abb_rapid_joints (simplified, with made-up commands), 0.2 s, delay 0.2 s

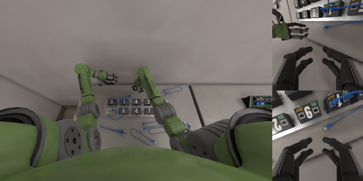R joints -18 -1 56 41 44 -112 -16, 530 -16 112, 3 14 -99, 33 93 15, 27, tips 19 -22 146, 18 21 146, -18 21 147, -18 -21 146. L joints 20 6 45 49 94 -130 -51, 567 189 200, 15 -70 -70, 1 70 -71, 27, tips 19 21 147, 18 -22 147, -18 -21 147, -18 22 147. Torso joints 815. Base. Head 0 60. Camera 100 1 845, 49 0 -87, 0 -100 0
T_ROB_R: MoveAbsJ [-18.1,-0.6,55.5,41.0,43.8,-111.8,-15.6], v10, fine, tool0;
T_ROB_R: g_MoveTo 26.8;
T_ROB_R: Set_thumb [18.5,-21.5,146.5];
T_ROB_R: Set_index [18.4,21.3,146.4];
T_ROB_R: Set_middle [-18.4,21.5,146.7];
T_ROB_R: Set_ring [-18.4,-21.3,146.4];
T_ROB_L: MoveAbsJ [20.5,5.9,45.2,49.3,93.6,-129.6,-50.6], v10, fine, tool0;
T_ROB_L: g_MoveTo 26.8;
T_ROB_L: Set_thumb [18.6,21.2,146.9];
T_ROB_L: Set_index [18.4,-21.6,147.1];
T_ROB_L: Set_middle [-18.4,-21.2,146.6];
T_ROB_L: Set_ring [-18.4,21.5,146.5];
Set_torso [815.5];
Set_base [0.0,0.0,0.0];
Set_head [-0.1,60.3];

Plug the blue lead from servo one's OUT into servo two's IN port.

T_ROB_R: MoveAbsJ [-23.0,1.0,55.3,35.8,37.5,-106.2,13.3], v150, fine, tool0;
T_ROB_R: g_MoveTo 27.1;
T_ROB_R: Set_thumb [18.5,-21.8,146.5];
T_ROB_R: Set_index [18.4,21.6,146.5];
T_ROB_R: Set_middle [-18.4,21.9,146.4];
T_ROB_R: Set_ring [-18.4,-21.7,146.5];
T_ROB_L: MoveAbsJ [19.9,7.6,43.6,49.3,98.5,-132.2,-60.9], v40, fine, tool0;
T_ROB_L: Set_thumb [18.6,21.4,146.9];
T_ROB_L: Set_index [18.4,-21.9,147.1];
T_ROB_L: Set_middle [-18.4,-21.4,146.6];
T_ROB_L: Set_ring [-18.4,21.1,146.6];
Set_head [-0.2,60.3];
